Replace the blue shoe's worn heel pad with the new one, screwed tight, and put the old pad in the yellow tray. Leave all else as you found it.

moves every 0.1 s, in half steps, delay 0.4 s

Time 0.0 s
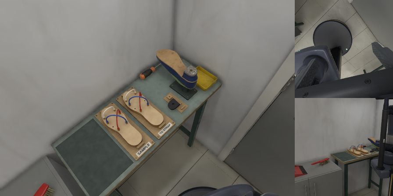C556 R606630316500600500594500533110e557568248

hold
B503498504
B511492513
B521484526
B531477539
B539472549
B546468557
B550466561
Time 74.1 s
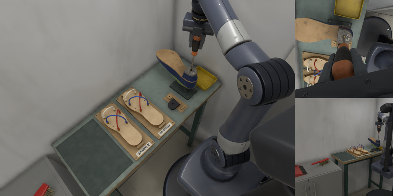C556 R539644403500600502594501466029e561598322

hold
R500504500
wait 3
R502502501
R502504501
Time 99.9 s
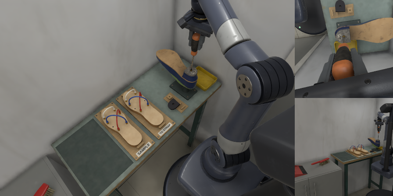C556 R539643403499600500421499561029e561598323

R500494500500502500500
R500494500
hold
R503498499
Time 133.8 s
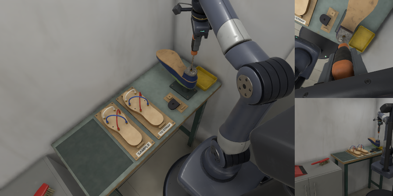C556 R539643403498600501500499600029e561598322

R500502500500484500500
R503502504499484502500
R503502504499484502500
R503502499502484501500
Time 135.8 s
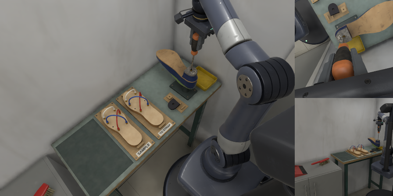C556 R539643403498600500442499582029e561598322

R500502500500488500500
hold
R504504502499498502500
hold
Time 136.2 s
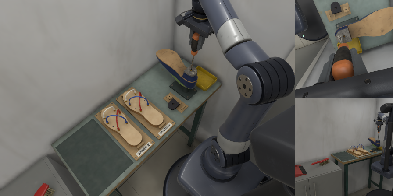C556 R539643403498600500434499575029e561598323

R500502500500500500500
R500498500
R500496500
R500492500
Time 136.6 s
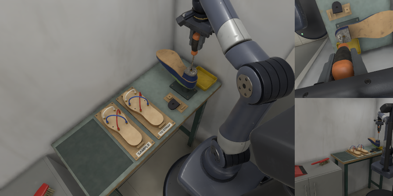C556 R539643403498600500431499572029e561598323

R500492500
R502494501
hold
R499498502498500499500
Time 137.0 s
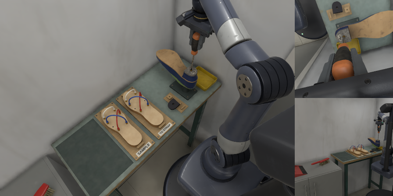C556 R539642403498600500431499572029e561598323

hold
R501500498500520500500
R501500498500554500500
R501498498500578500500
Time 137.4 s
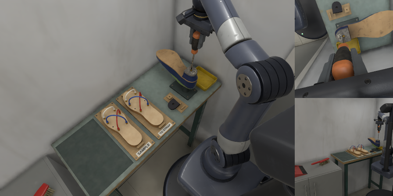C556 R539642403498600499431499572029e561598324

R500498500500586500500
R500500500500584500500
R501500498500586500500
R501500498500584500500
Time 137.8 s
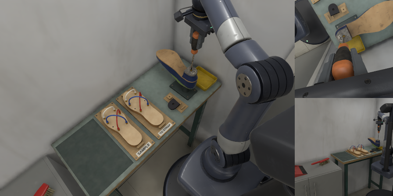C556 R539642403498600500460499592029e561598323

R500500500500584500500
R503500504497586501500
R504498500499586502500
R501498498500586500500
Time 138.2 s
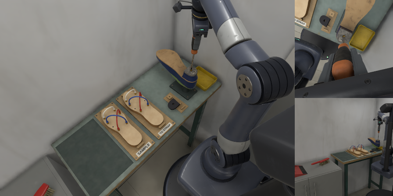C556 R539642403499600501523499597029e561598322

R501498498500586500500
R500500500500586500500
R500500500500586500500
R499498497500586500500
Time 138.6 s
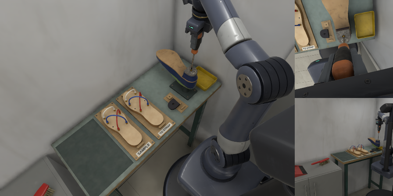C556 R539642403499600501573500569029e561598323

R503498499499586502500
R503498499499566502500
R500500500500530500500
hold
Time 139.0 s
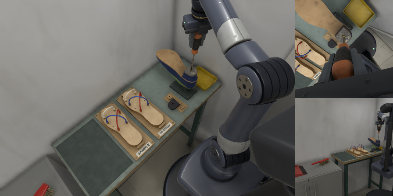C556 R539642403500600501599500510029e561598322

hold
R500498500500500500500
hold
hold
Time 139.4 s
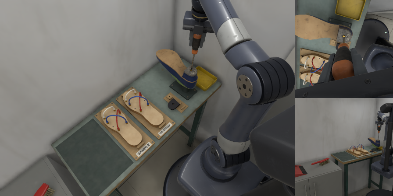C556 R539642403500600501596500472029e561598322

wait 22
R501502498
R501504498
R500504500
R500504500
R500504500
hold
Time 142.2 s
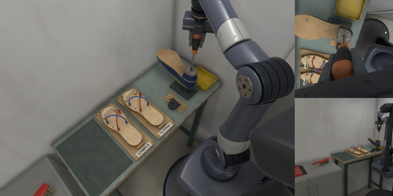C556 R539642403500600501596500472029e561598322

R500504500
hold
hold
hold
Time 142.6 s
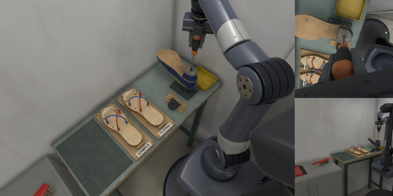C556 R539643403500600502596500472029e561598322

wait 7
R502498501
R502494501
R501492498
R501492498
hold
hold
R500498500
hold
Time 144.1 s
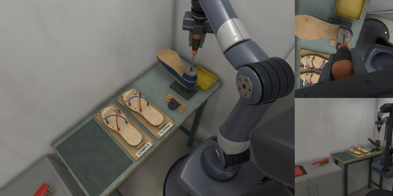C556 R539642403500600501596500472029e561598322

R500498500500518500500
R501498498500550500500
R501498498500570500500
R503498499499576502500
R502500501499560502500
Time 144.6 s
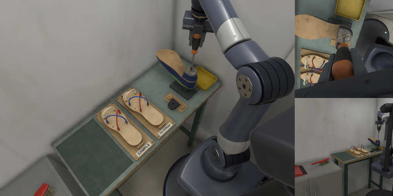C556 R539641403500600501595500467029e561598323

R500500500500528500500
hold
R500498500500500500500
hold
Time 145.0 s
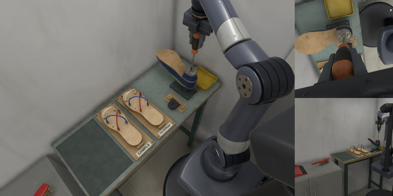C556 R539641403500600501567500425029e561598323

hold
hold
hold
hold
hold
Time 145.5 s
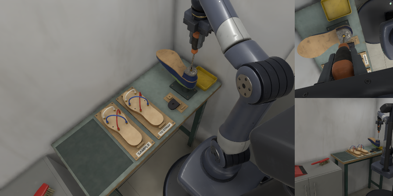C556 R539641403500600501564500424029e561598323

hold
R502500501
hold
hold
hold
hold
hold
hold
R501498498
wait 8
R500500500
R500502500
R500504500
R501504498
R501504498
R500504500
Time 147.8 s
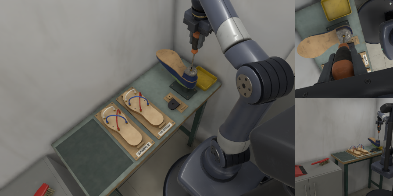C556 R539641403500600501564500424029e561598323

R500504500
R500504500
R500504500
hold
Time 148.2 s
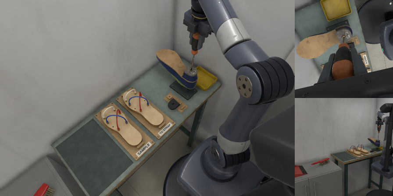C556 R539643403500600501564500424029e561598323

R502504501
hold
hold
R500504500
hold
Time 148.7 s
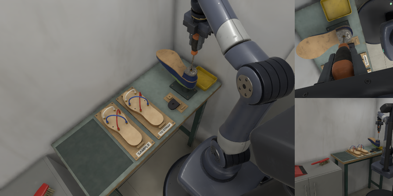C556 R539643403501600501564500424029e561598323

hold
hold
hold
hold
hold
hold
hold
hold
hold
R500502500
hold
R500504500
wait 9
R500506500
hold
R501508498500492500500
R501508498500478500500
R499508502498468499500
R499508502498466499500
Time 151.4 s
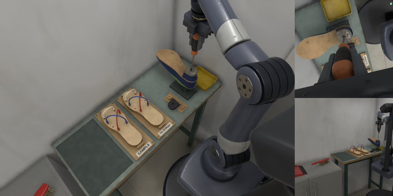C556 R539643403501600501564500424029e561598322

R501508503497464501500
R502508501499464502500
R500506500500464500500
R500506500500464500500
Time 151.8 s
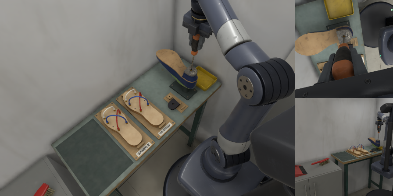C556 R539643403501600501575500434029e561598322

R500508500500464500500
R500508500500464500500
R500508500500464500500
R499506502498464499500
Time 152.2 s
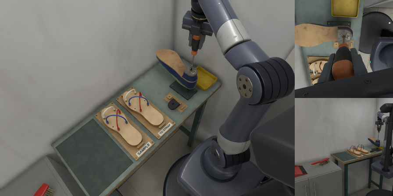C556 R539643403500600501591500459029e561598322

R501508503497464501500
R502508501499464502500
R500508500500464500500
R500506500500464500500
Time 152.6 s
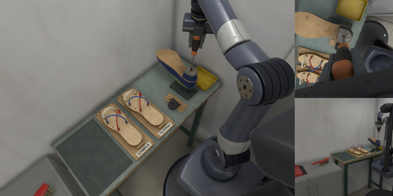C556 R539643403500600502599500485029e561598322

R500508500500464500500
R500508500500464500500
R500506500500464500500
R500508500500464500500
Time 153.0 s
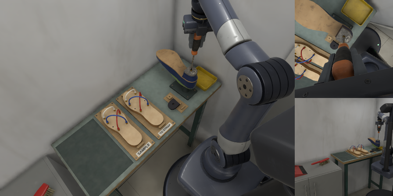C556 R539643403500600501599500512029e561598322

R500508500500462500500
R499508502498464499500
R499508502498464499500
R500508500500464500500
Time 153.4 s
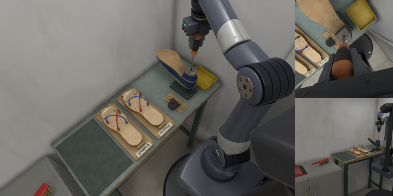C556 R539643403500600502594500534029e561598322

R502508501499464502500
R502506501499464502500
R500508500500464500500
R500508500500464500500
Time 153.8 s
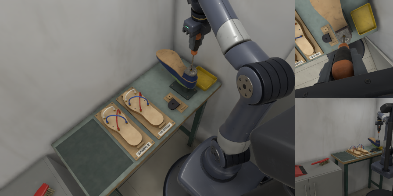C556 R539643403500600501579500561029e561598322

R500508500500464500500
R500506500500464500500
R500508500500464500500
R499508502498462499500
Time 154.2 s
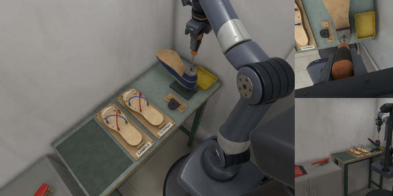C556 R539643403499600501560500580029e561598322

R499508502498462499500
R500508500500464500500
R500506500500464500500
R500506500500464500500
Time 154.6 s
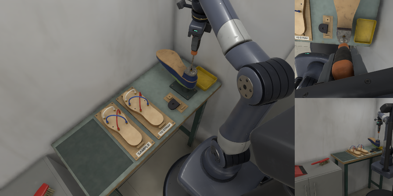C556 R539643403499600501536499593029e561598322

R500508500500464500500
R502508501499464502500
R502508501499462502500
R500506500500464500500
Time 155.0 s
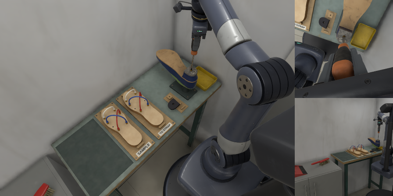C556 R539643403499600501513499599029e561598322

R500508500500464500500
R500508500500464500500
R499506502498464499500
R499508502498464499500
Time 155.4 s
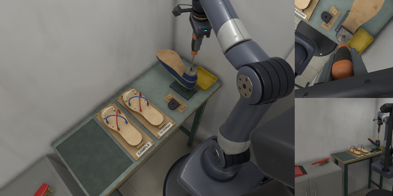C556 R539643403498600500486499599029e561598323

R500508500500462500500
R500506500500464500500
R500508500500464500500
R502508501499464502500
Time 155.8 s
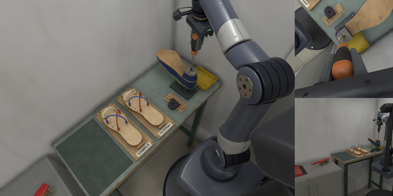C556 R539643403499600500457500590029e561598323

R502508501499464502500
R500506500500462500500
R500506500500464500500
R500508500500464500500
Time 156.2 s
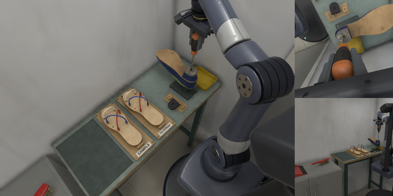C556 R539643403499600500435499576029e561598323

R499502502498474499500
R499498502498492499500
R500496500500504500500
R502496496502510501500
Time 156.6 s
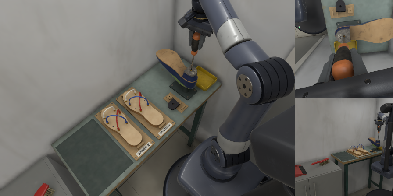C556 R539643403499600500417499555029e561598323

hold
R503496499
R502494501
R500492500
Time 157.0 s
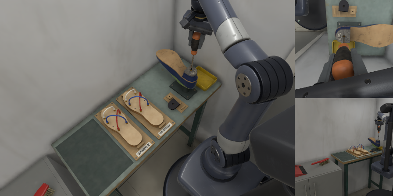C556 R539643403499600499413500550029e561599323

hold
hold
hold
hold
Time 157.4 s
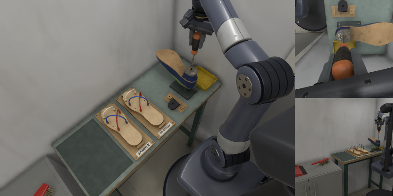C556 R539642403499600500415499553029e561598323

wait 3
R500498500500520500500
R500498500500554500500
R501500503497576501500
R501500503497584501500
R501500498500582500500
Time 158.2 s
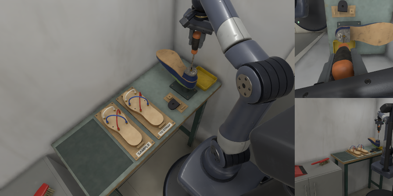C556 R539641403499600500418499558029e561598323

R501498498500584500500
R501498498500584500500
R500498500500584500500
R501498498500584500500
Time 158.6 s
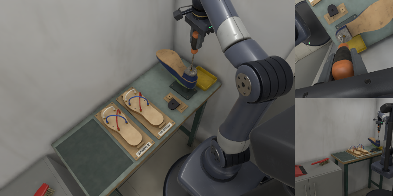C556 R539641403498600500466500594029e561598323

R501500498500584500500
R500500500500584500500
R502500501499582502500
R502500501499584502500
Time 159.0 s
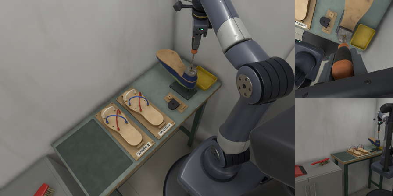C556 R539641403499600501529500596029e561598323

R499498502498584499500
R500498500498584499500
R501500498500584500500
R501498498500586500500
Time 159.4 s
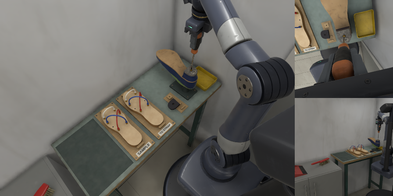C556 R539641403499600501580500560029e561598322

R500498500500584500500
R500500500500584500500
R501500498500584500500
R504500500499566502500
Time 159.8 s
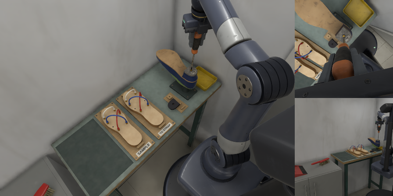C556 R539641403500600501600500500029e561598323

R504498502499530502500
R500498500500508500500
hold
hold
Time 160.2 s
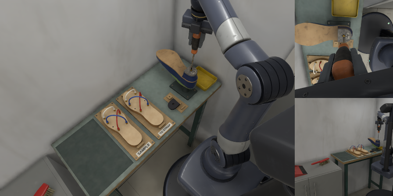C556 R539641403500600501583500445029e561598323

hold
hold
R502500501
hold
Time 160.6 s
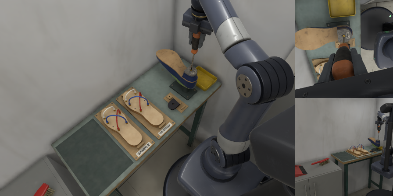C556 R539641403500600501581500442029e561598323

R502500501
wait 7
R500502500
R500504500
R500504500
R501504498
R501504498
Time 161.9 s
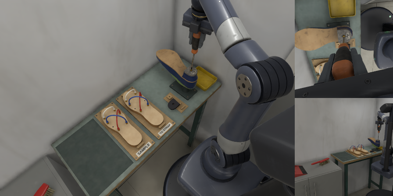C556 R539641403500600501581500442029e561598323

R500504500
R500504500
R502504501
hold
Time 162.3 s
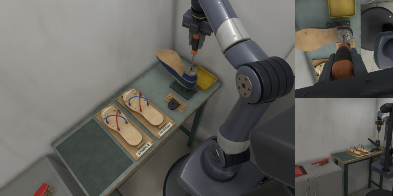C556 R539643403500600501581500442029e561598323

hold
R500504500
hold
R500506500
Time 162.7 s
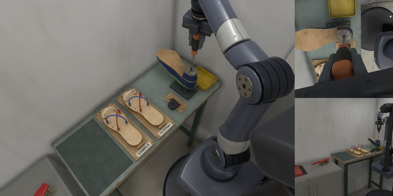C556 R539643403500600501581500442029e561598323

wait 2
R501508498500488500500
R501506498500468500500
R501506498500452500500
R499508502498446499500
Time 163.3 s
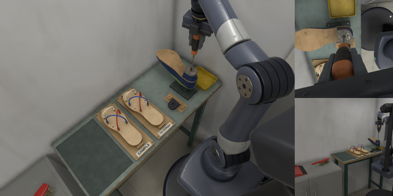C556 R539643403500600501581500442029e561598323

R499508502498446499500
R499508502498448499500
R501508498500448500500
R501506498500446500500
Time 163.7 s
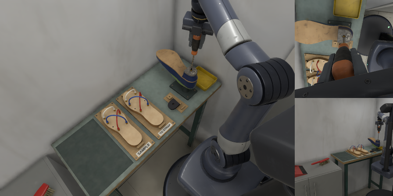C556 R539643403500600502595500470029e561598322

R501506498500446500500
R499508502498446499500
R499508502498448499500
R499508502498446499500
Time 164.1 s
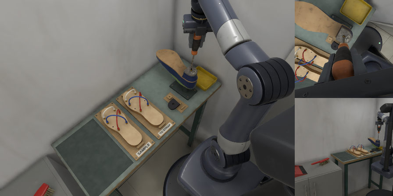C556 R539643403500600502600500509029e561598322

R504508500499446502500
R504508500499446502500
R503508499500446500500
R497508501499446497500
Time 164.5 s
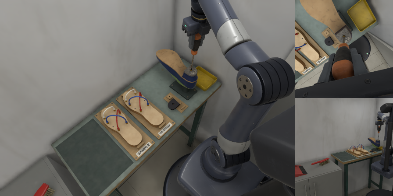C556 R539643403500600502588500547029e561598322

R497508501499446497500
R501508503498446499500
R501508498500446500500
R501506498500446500500
